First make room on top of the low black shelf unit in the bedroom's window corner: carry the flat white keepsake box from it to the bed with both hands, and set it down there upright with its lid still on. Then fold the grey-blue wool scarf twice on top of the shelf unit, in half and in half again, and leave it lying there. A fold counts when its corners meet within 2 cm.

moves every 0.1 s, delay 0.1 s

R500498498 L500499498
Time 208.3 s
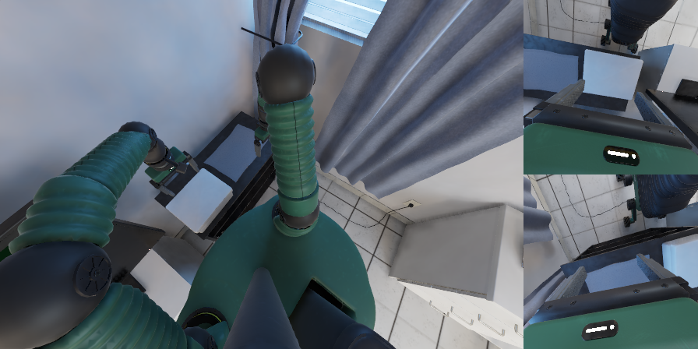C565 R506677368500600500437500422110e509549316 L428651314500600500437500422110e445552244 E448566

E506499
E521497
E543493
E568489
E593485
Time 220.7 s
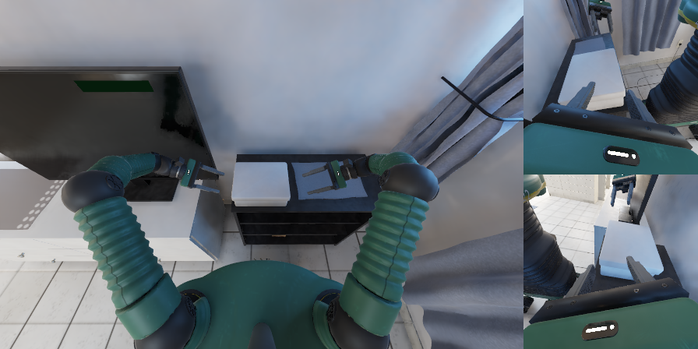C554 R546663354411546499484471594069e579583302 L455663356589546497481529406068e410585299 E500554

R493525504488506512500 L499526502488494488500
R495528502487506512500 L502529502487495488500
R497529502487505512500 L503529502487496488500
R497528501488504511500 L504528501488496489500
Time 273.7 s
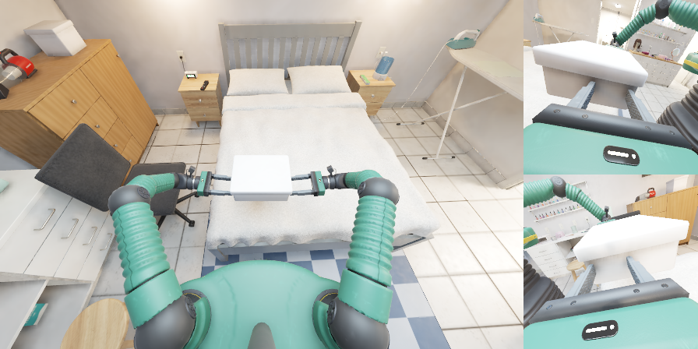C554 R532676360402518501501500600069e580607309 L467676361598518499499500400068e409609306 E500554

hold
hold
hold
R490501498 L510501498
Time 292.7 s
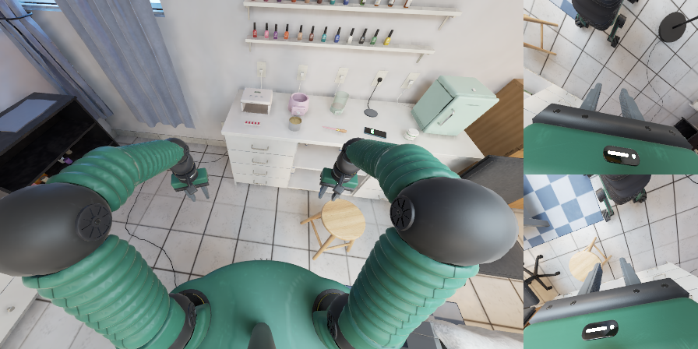C554 R565656332500600500403500525040e550546267 L439656333499600500403499477041e443545264 E500554

B528515575
B529516578
B530516579
B530516579
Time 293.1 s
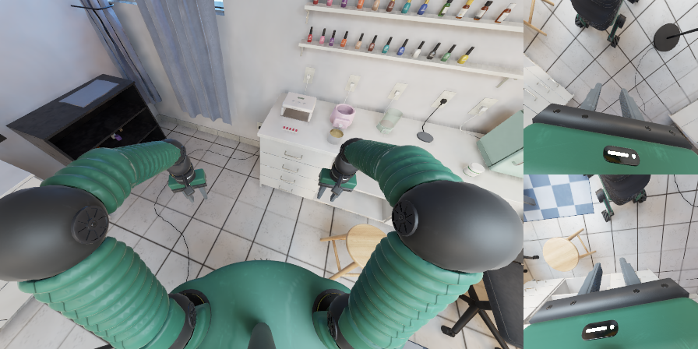C554 R564655332501600500403501525040e552546265 L439656333500600500403500476041e445545264 E500554

B530515579
B529515577
B528515575
B527514571
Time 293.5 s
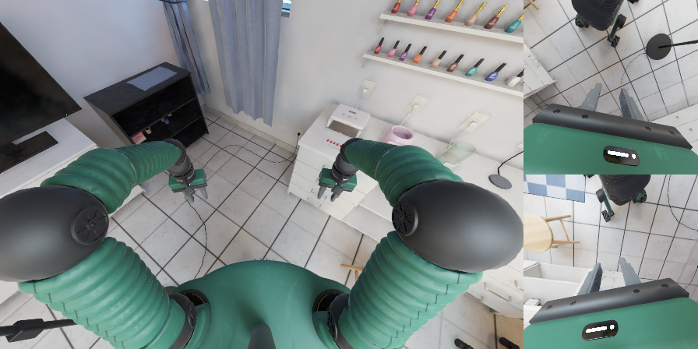C554 R564655332501600500403501525040e552546264 L439656333500600500403500476041e445545264 E500554

B526513567
B523511562
B519509555
B518509547
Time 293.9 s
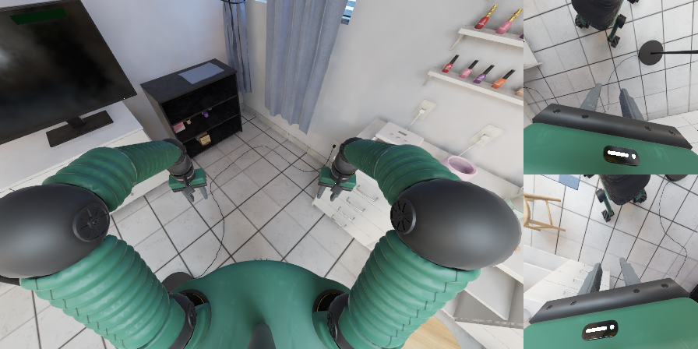C554 R563655334500600500403500526040e549546271 L438656335500600500403500477041e441546269 E500554

B516508540
B513506532
B509504523
B505503513
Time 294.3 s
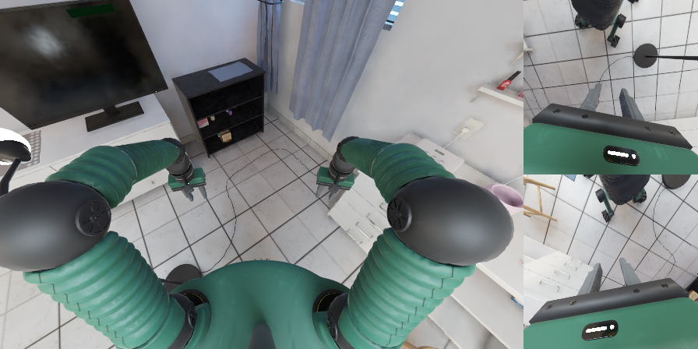C554 R562656334501600499403501525040e550546268 L437656335500600500403500476041e442546268 E500554

B503501505
B504499501
B509498500
B516497501
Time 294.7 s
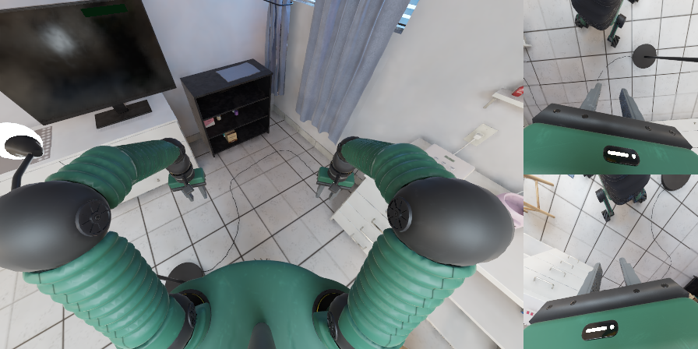C554 R562655335501600500403501525040e550546269 L437656336500600500403500477041e443546270 E500554

B523496502
B529495502
B535494503
B541493504
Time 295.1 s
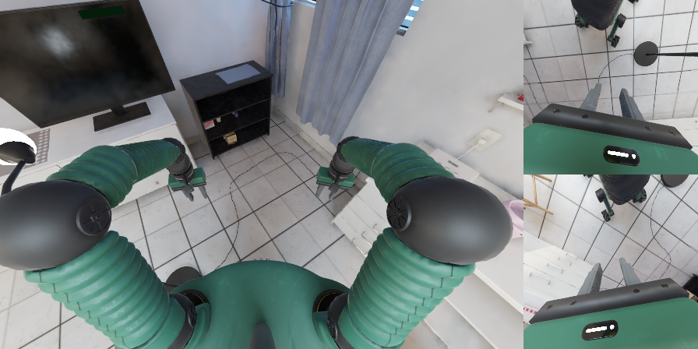C554 R562655335501600500403500525040e549546270 L437656336500600500403500477041e442546270 E500554

B546493504
B550492504
B555491505
B559490505
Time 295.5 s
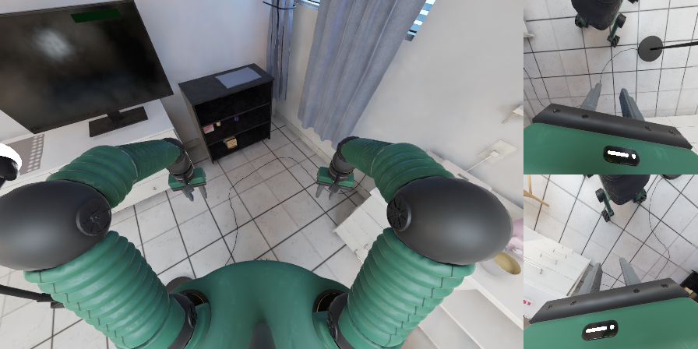C554 R562655335501600500403500525040e550546273 L437656336500600500403500477041e443546273 E500554

B562490505
B565490506
B567489506
B569488506
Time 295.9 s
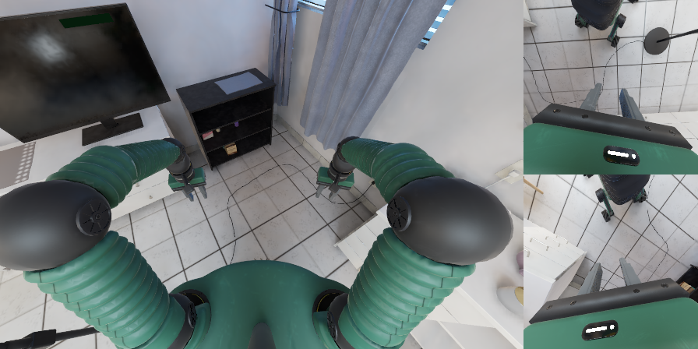C554 R562655335500600500403500525040e550546273 L437656336500600500403500476041e442546273 E500554

B570489506
B570489506
B570489506
B569489507
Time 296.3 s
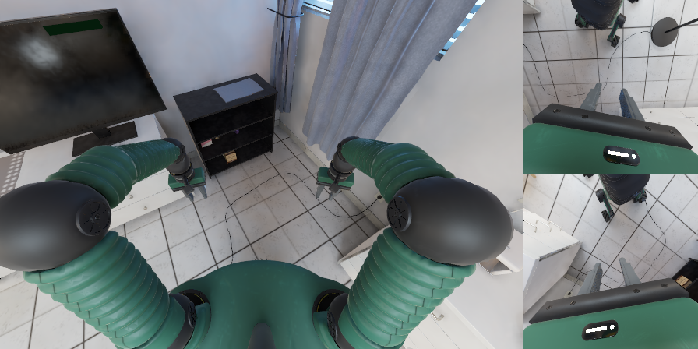C554 R562656335500600500403500525040e550546273 L437656336500600500403500476041e442546273 E500554

B567489506
B565489506
B563490506
B560490505
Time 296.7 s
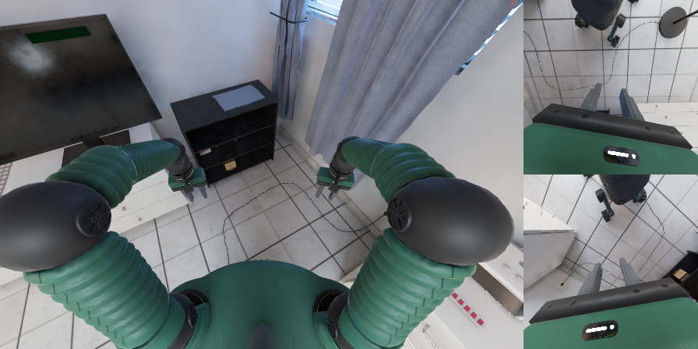C554 R562656334500600500403500525040e549546269 L437656336500600500403500476041e442546269 E500554

B556491505
B551492505
B546492504
B541493503
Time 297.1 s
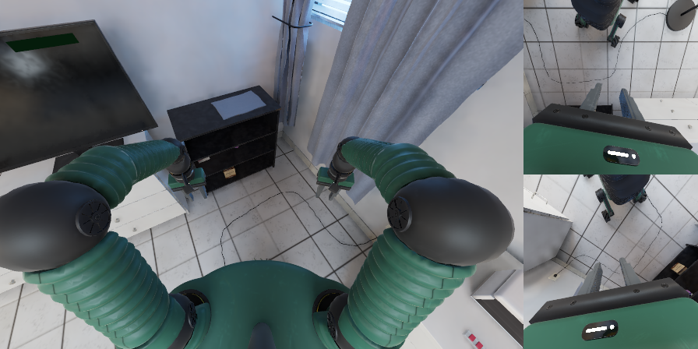C554 R562656334500600500403500525040e549546270 L437656335499600500403499476041e442546271 E500554

B536494503
B530495503
B524496502
B517497501
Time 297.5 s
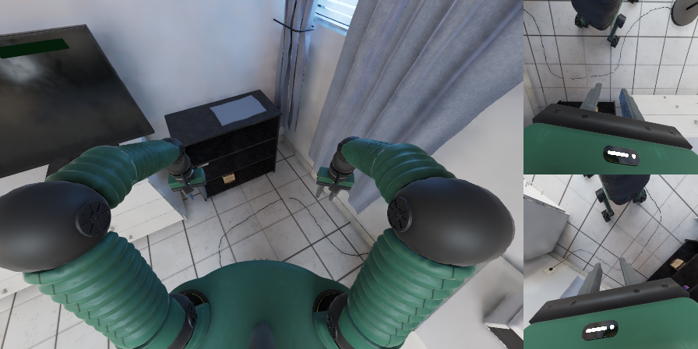C554 R562656334500600500403500525040e549546268 L437656335499600500403499476041e442546268 E500554

B511498501
hold
B504498502
B508495505
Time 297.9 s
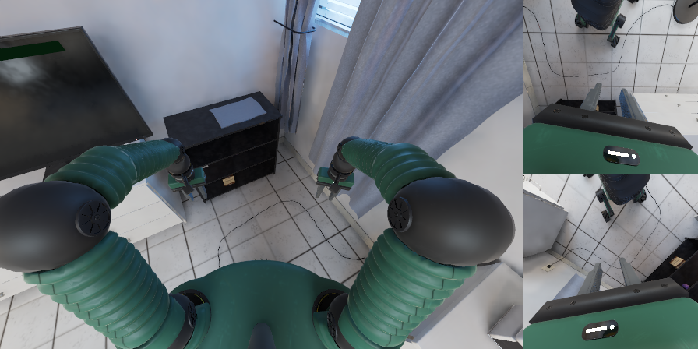C554 R562656334500600500403500525040e549546268 L437656335499600500403499476041e442546268 E500554

B515491509
B521486513
B528482516
B534479520
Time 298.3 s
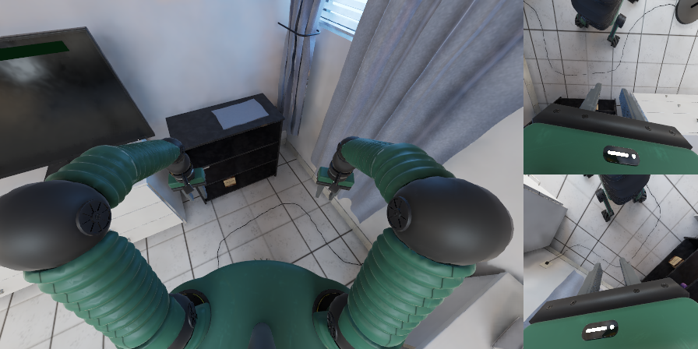C554 R563655335501600500403501525040e551546270 L437656336500600500403500476041e443546270 E500554

B539476523
B544473526
B548471528
B552469530
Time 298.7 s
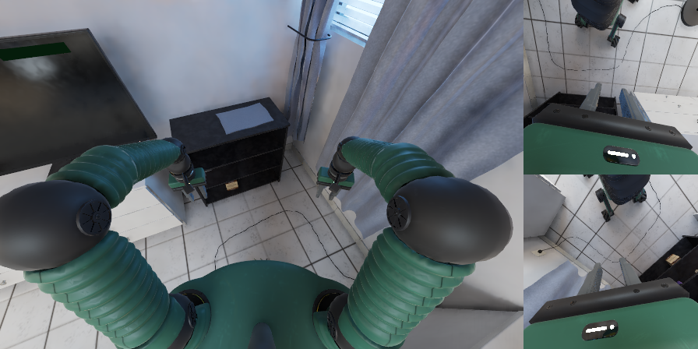C554 R563655335501600500403500525040e551546273 L437656336500600500403500477041e444546272 E500554

B555467532
B557466533
B559465534
B560464535
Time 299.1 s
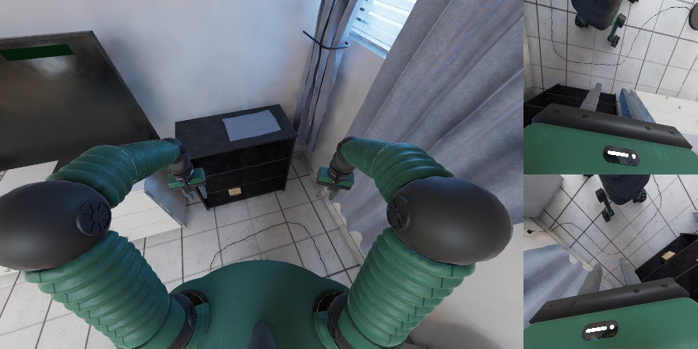C554 R562656335500600500403501525040e549546269 L437656336500600500403500476041e442546269 E500554

B559464535
B558465534
B557466533
B555468532
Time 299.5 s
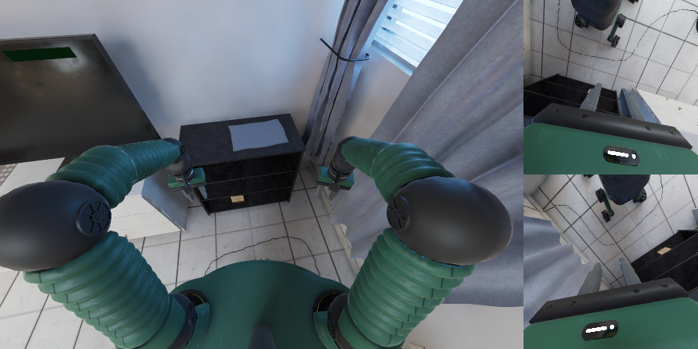C554 R562656335500600500403500525040e549546269 L437656336499600500403500476041e441546269 E500554

B552469530
B548471527
B543474525
B538477523
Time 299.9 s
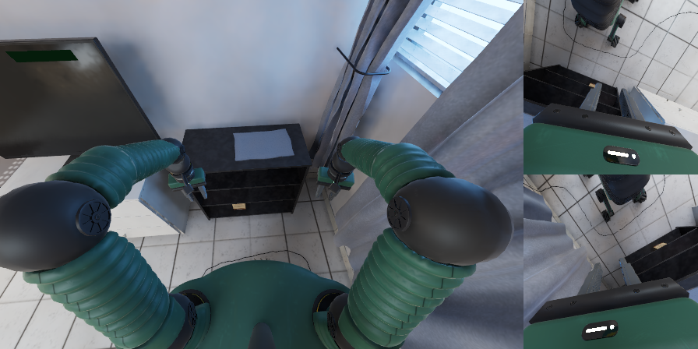C554 R562656334500600500403500525040e549546271 L436656335499600500403499476041e442546270 E500554

B533479520
B527483516
B521487512
B515491508
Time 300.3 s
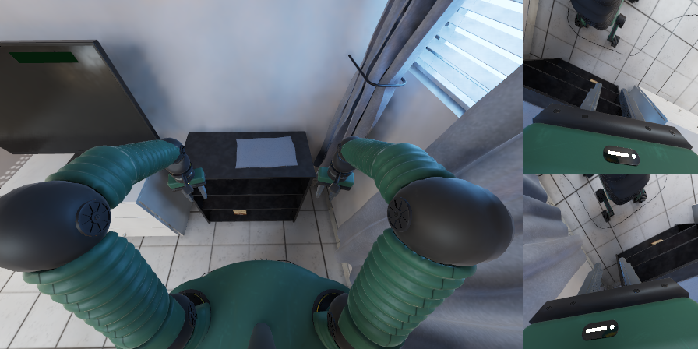C554 R562656334500600500403500525040e548546269 L436656335499600500403499476041e441546269 E500554

B508495505
hold
hold
hold
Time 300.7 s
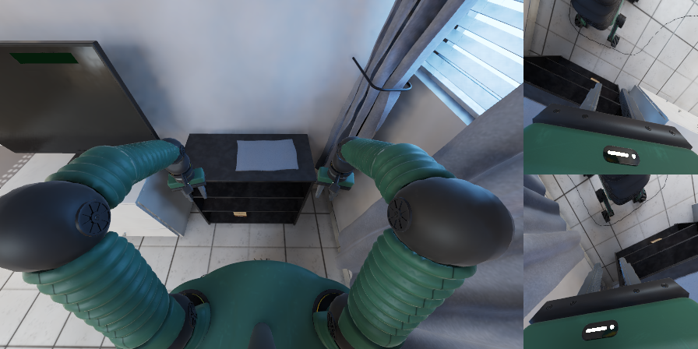C554 R562656334500600500403500525040e548546268 L436656335499600500403499476041e441546268 E500554

hold
hold
hold
hold
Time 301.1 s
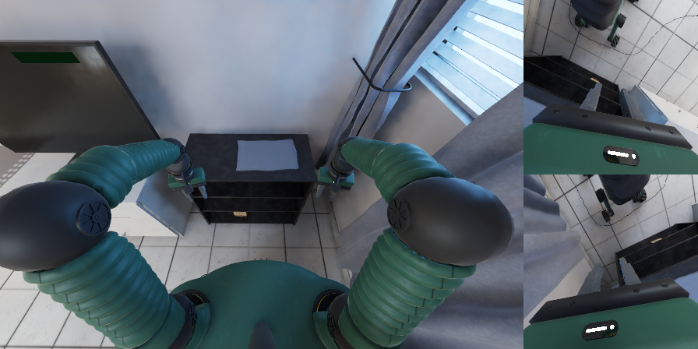C554 R562656334500600500403500525040e549546269 L437656336500600500403500477041e442546269 E500554

hold
B502500500
B510501500
B522502499
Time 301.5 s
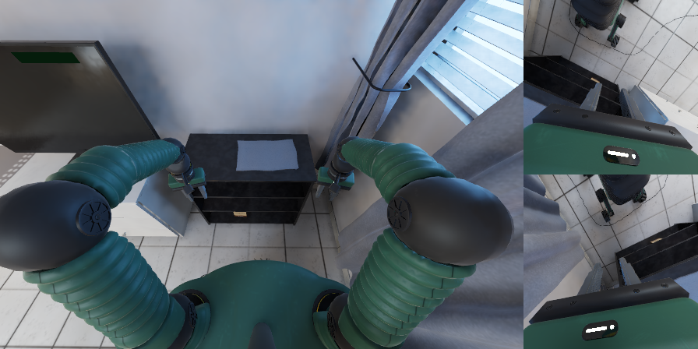C554 R562655335500600500403500525040e549546269 L437656336500600500403500477041e442546270 E500554

B533502499
B543503499
B551504499
B557504499
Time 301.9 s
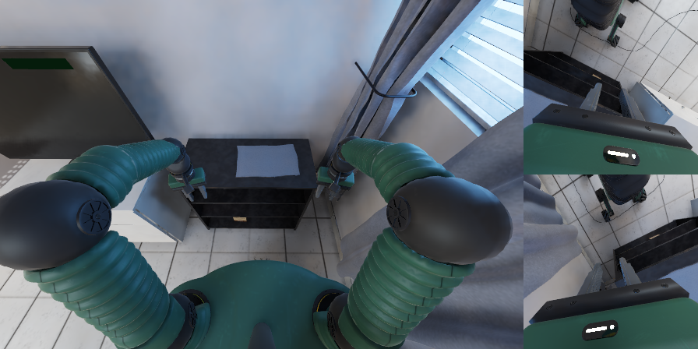C554 R562655335500600500403500525040e549546270 L437656336499600500403500477041e442546270 E500554

B562504498
B564504498
B562504499
B559504499
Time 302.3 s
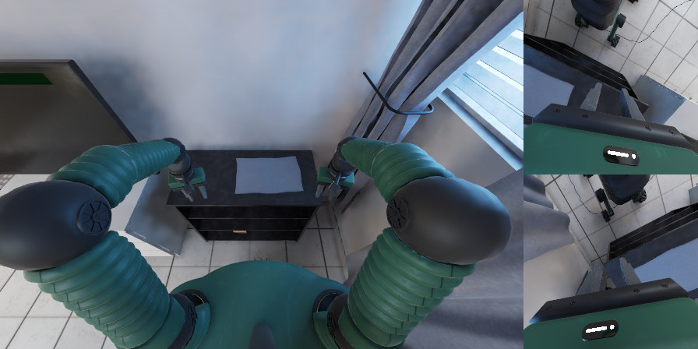C554 R562656335500600500403500525040e549546269 L437656336500600500403500477041e442546269 E500554

B554503498
B547503499
B537503499
B526502499
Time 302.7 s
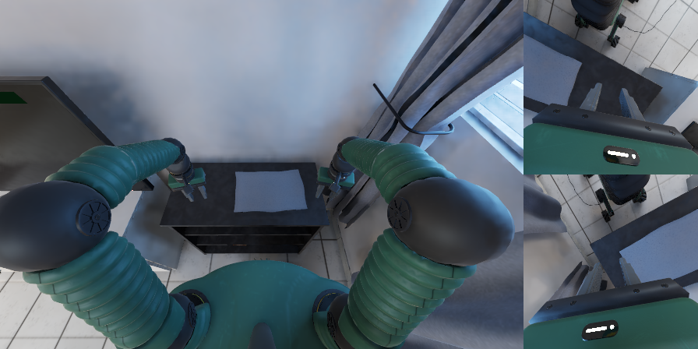C554 R562656334500600500403500525040e549546269 L437656335500600500403500476041e442546270 E500554

B514501500
hold
hold
hold
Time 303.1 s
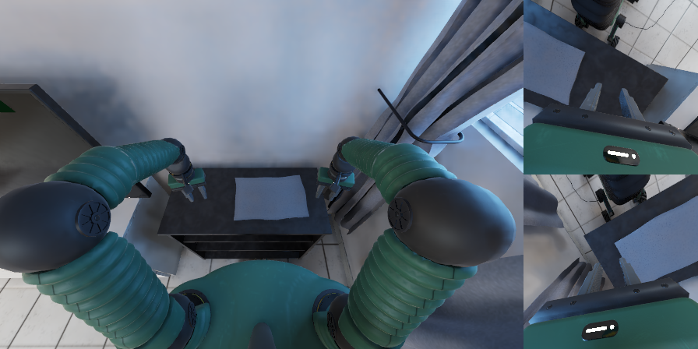C554 R562656334500600500403501525040e549546267 L437656335500600500403500476041e442546268 E500554

hold
hold
hold
hold
